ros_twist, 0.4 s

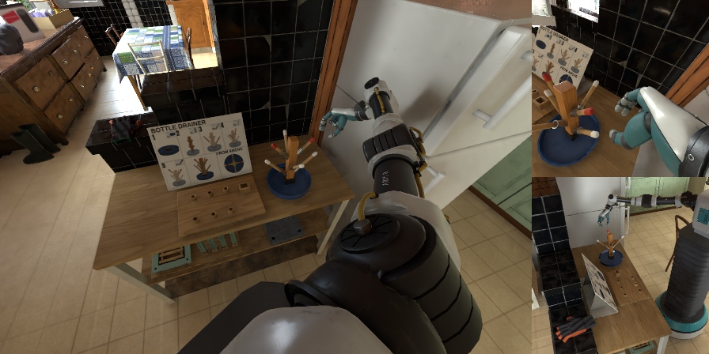R 400 -710 275, 22 35 -91, 97 -20 15, 36, tips 15 21 124, 24 72 125, 6 72 125, -10 41 66, -22 39 60. Base. Head -42 48. Camera 49 -60 777, 50 -44 -75, -67 -75 0

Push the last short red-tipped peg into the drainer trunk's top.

finished: true
